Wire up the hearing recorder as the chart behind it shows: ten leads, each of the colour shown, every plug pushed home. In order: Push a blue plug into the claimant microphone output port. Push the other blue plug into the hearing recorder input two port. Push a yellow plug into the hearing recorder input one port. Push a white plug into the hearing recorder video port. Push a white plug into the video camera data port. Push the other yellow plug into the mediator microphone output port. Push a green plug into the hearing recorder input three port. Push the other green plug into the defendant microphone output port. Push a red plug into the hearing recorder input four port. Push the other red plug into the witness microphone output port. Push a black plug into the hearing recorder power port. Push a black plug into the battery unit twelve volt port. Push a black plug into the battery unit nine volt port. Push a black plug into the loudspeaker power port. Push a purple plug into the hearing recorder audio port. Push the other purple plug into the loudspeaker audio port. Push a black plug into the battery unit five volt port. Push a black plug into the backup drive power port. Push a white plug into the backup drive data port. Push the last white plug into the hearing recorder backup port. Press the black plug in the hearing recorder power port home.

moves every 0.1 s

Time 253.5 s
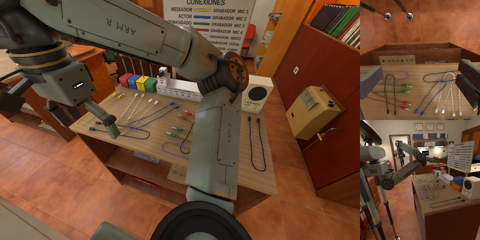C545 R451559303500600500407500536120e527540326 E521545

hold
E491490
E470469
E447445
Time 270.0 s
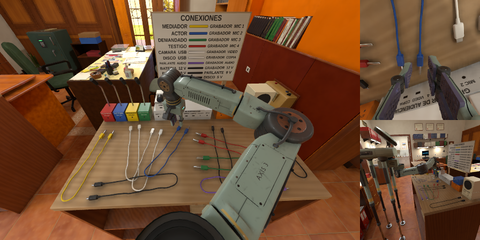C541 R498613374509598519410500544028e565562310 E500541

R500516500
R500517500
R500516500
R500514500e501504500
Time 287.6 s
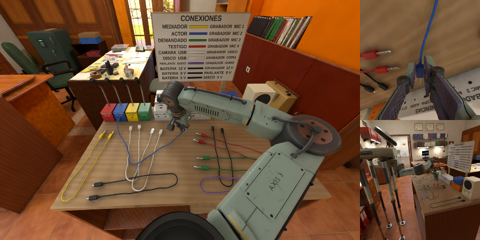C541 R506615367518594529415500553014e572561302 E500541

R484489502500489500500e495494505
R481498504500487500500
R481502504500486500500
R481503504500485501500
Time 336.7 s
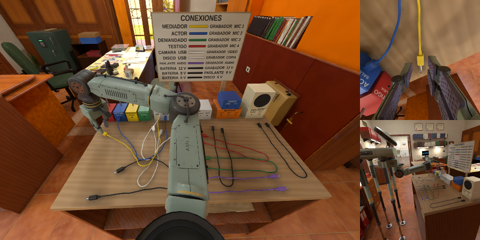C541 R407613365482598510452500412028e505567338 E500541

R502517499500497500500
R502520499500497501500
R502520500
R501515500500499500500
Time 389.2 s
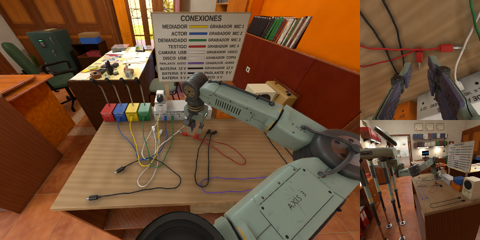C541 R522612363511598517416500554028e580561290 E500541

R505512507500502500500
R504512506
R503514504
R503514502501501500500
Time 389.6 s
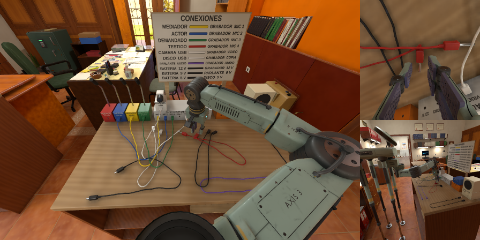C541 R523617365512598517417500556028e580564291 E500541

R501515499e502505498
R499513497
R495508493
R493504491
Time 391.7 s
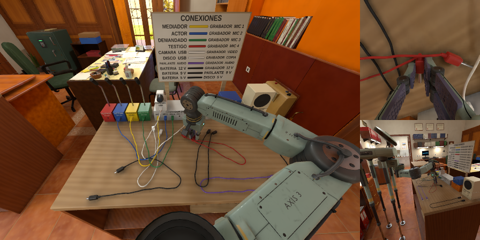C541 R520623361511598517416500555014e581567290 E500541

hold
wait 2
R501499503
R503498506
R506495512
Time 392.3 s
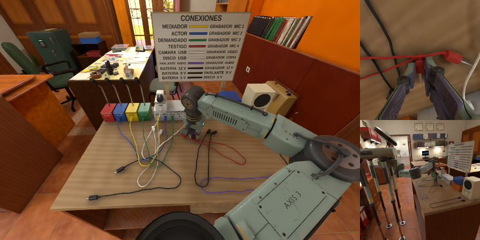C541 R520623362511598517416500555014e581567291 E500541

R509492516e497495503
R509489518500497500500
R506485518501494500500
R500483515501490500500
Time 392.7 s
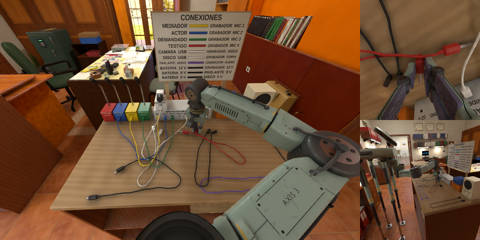C541 R524618369510598517414500551014e579565292 E500541

R494484509500488499500
R491484506500488499500
R490484506500487500500
R490485507500487500500e496494505
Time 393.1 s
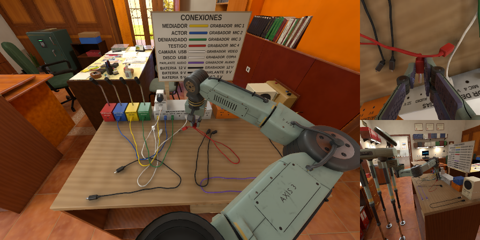C541 R521611372508598519407500536014e577563295 E500541

R489486507500487500500
R486489508500488500500
R483494508500488500500
R480500509500489500500
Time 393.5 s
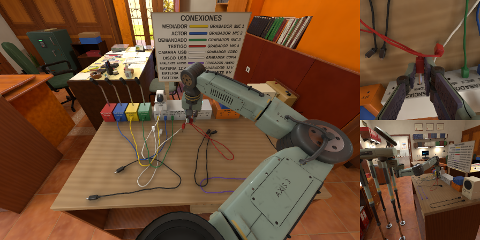C541 R515607375504598520402501518014e574562299 E500541

R478503508500489501500
R477504509500490501500e489502515
R479505509500491500500
R480507509500492500500
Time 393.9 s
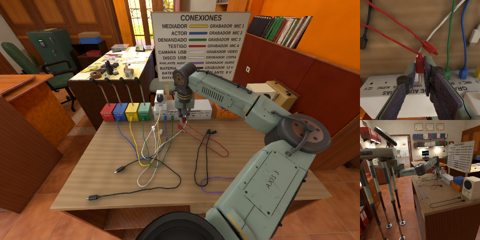C541 R506609379501598520400500504014e570563305 E500541

R484510509500493500500
R490512509500496500500
R495514509500498500500
R498512507
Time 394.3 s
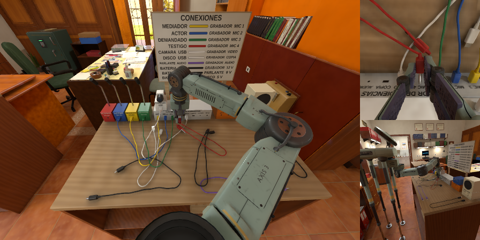C541 R501613383500598519400500497014e567566310 E500541

R499510505
R500507503
R500505502
hold
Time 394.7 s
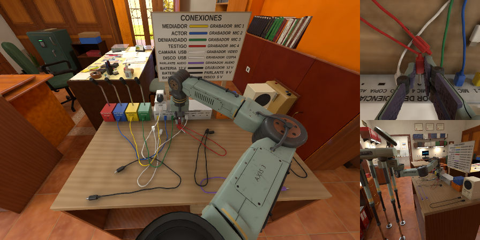C541 R501617384500598519400500497014e566568311 E500541

hold
R501500500
hold
hold
hold
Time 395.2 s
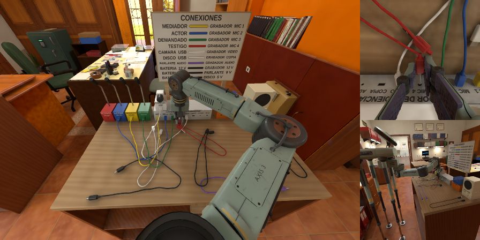C541 R501617384500598520400500497014e566568311 E500541

R500500500499500500500
R500500500498500501500e498497501
R500500501496499501500
R500499503495499501500
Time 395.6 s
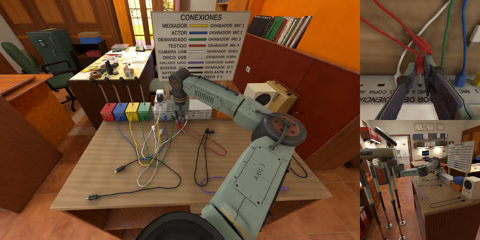C541 R501616385499599516400499496014e566567311 E500541

R500499504494499501500
R500500504495500500500
R501500504
R501500505
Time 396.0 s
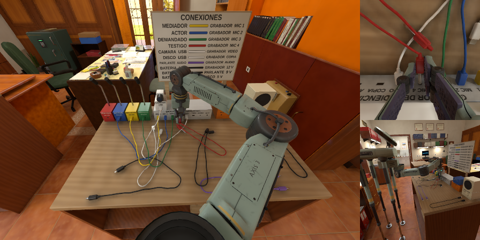C541 R501616386498599510400499496014e563567314 E500541

R500500504
R500500503
R500500502
hold
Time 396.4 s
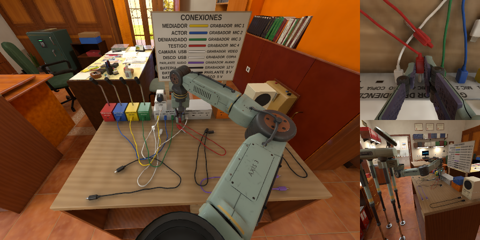C541 R501616387498599510400499496014e562567314 E500541

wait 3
R500500501
R500500502
R500501503
R500501504
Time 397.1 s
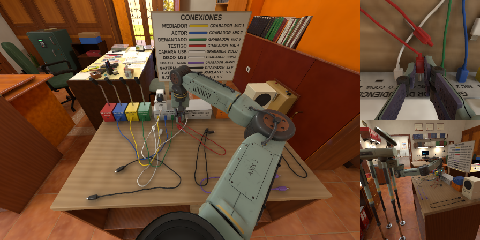C541 R501616388498599510400499496014e562567315 E500541

R500501504
R500501503
R500501502
hold
hold
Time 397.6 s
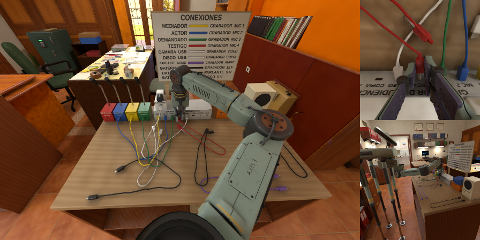C541 R501616389498599510400499496014e561568316 E500541

R500501501500500500515
R500501501500500500508
hold
hold
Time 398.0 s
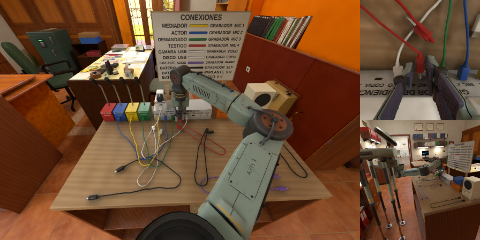C541 R501617389498599510400499496023e561568316 E500541

hold
hold
R500500499
R500500498
R500500496
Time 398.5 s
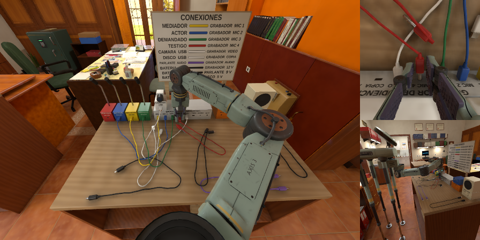C541 R501616389498599510400499496023e561568315 E500541

R500500494
R500499492
R500499492
R500500493
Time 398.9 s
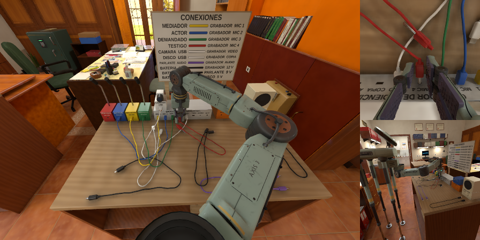C541 R501616386498599511400499496022e563568314 E500541

R500501495
R501500497
hold
R500500499
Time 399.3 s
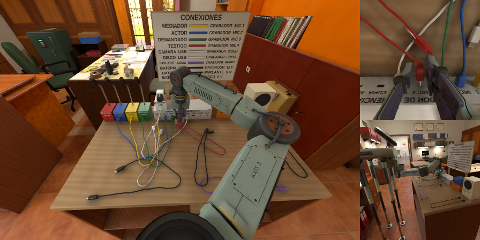C541 R501616385498599510400499496023e564568313 E500541

hold
hold
R500500500500500500486
hold
hold
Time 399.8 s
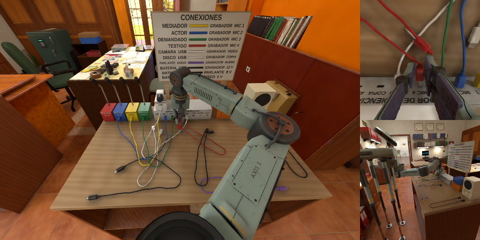C541 R501616385498599510400499496015e564568313 E500541

hold
hold
hold
hold
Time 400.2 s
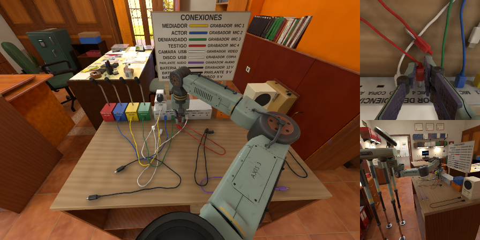C541 R501616385498599510400499496014e564568313 E500541

R500500500500500500504
hold
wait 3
R500500501
R500500502
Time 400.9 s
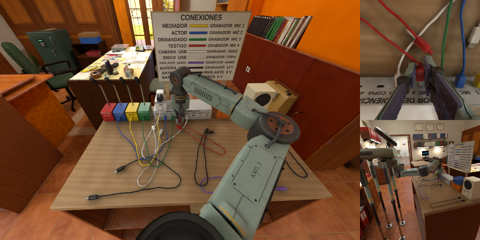C541 R501616385498599510400499496014e564568313 E500541

R500500503e499497500
R500500505
R500501507501500500500
R500501508
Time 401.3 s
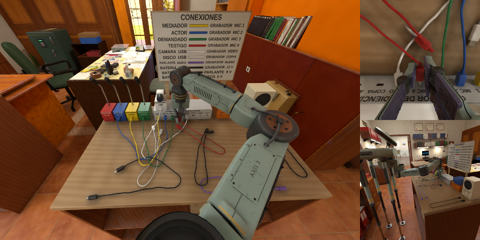C541 R501616386498599510400499496014e563567314 E500541

R500501509
R500500510
R500500510
R500500509
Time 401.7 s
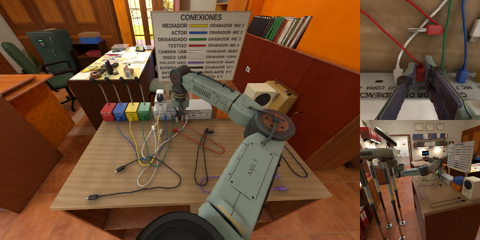C541 R501616388498600510400499495014e561567315 E500541

R500500508
R500501507
R501501506
R501501507
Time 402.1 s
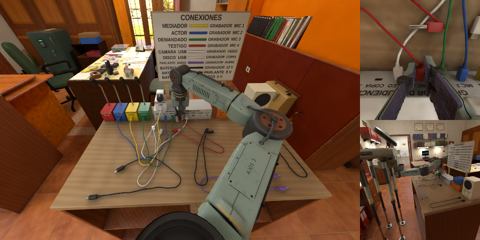C541 R501616389498600509400499495014e561567316 E500541

R501501507502500500500
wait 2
R501501506
R501501505
R501501503
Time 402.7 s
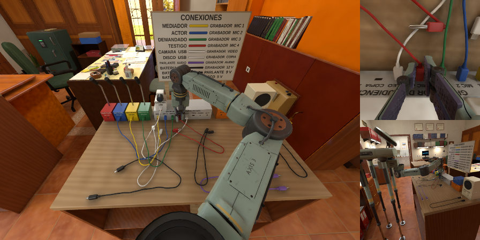C541 R501616389498600509400499495014e561567316 E500541

R501501501
hold
R501501500
hold
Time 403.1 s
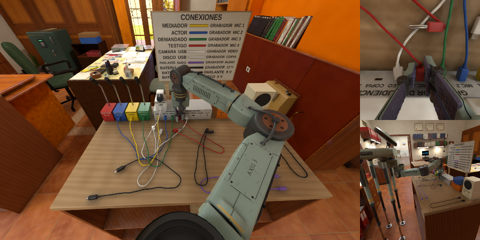C541 R501616389498599511400499495014e562568315 E500541

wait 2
R501500501
R501500502
R501500504501501500500
R500500505
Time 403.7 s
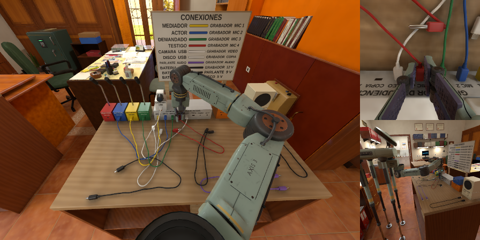C541 R501616389498599510400498495014e562568315 E500541

R500501506
R500501507
R500501508
hold
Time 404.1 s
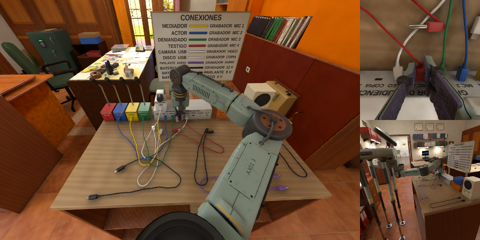C541 R501616389498600509400499495014e561568316 E500541

R500501508
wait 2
R500501507
R500501506
R501501505
R501501503e503497497
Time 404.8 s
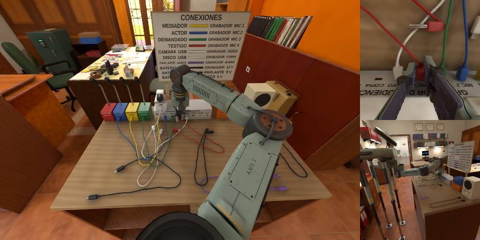C541 R501616389498599510400498495014e561568316 E500541

R501501502
R500501501
R500501500
hold
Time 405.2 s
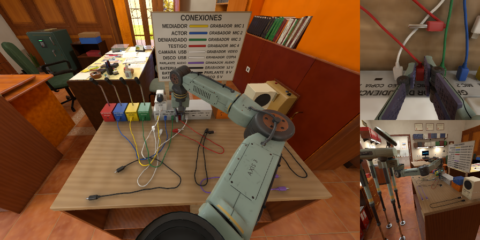C541 R501617389498599511400498495014e562567315 E500541

R500501500501500500500
hold
hold
R500500500500501500515
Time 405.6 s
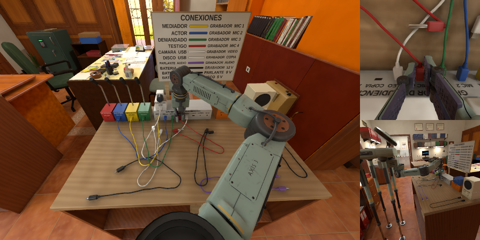C541 R501617389498599512400498495014e562568315 E500541

R500500500500501500512
hold
hold
hold
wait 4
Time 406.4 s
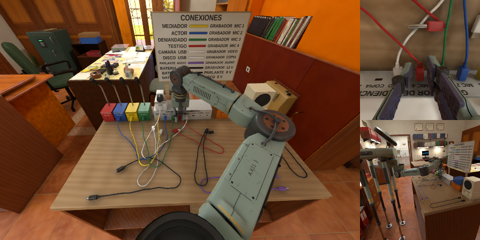C541 R501617389498599512400498496026e562568315 E500541

R501497499
R501494497
R501488495
R500482494
